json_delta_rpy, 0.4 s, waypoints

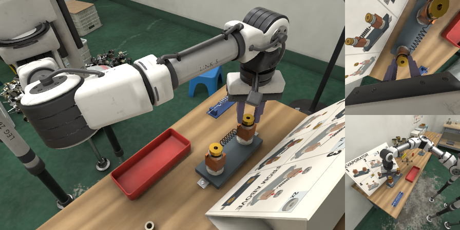R 741 212 102, 0 1 -100, -83 -55 0, 29. Camera 870 -199 527, -48 53 -70, 80 60 -10

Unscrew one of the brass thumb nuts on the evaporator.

{"arm": {"position": {"x": 1.2, "y": 0.9, "z": 0.7}, "rotation": {"roll": -0.1, "pitch": -0.5, "yaw": 51.7}, "grip": 0.16}}
